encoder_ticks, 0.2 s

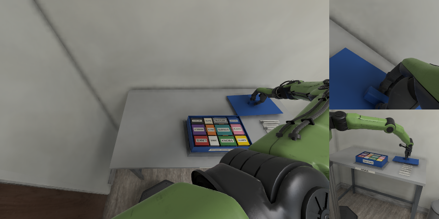R joints -57 95 47 29 114, 327 -753 37, 0 0 -100, 91 -40 0, 12, tips 15 32 124, 24 59 126, 7 60 125, -10 40 61. Torso joints 666. Base. Head -25 52. Camera 119 -34 594, 56 -26 -79, -42 -91 0
1403,3124,2580,2379,3347,12,15,32,124,24,59,126,7,60,125,-10,40,61,666,0,0,2048,1763,2641

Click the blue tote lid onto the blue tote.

1404,3124,2579,2380,3346,0,16,40,122,23,53,124,6,56,124,-10,40,59,694,0,0,2048,1763,2641
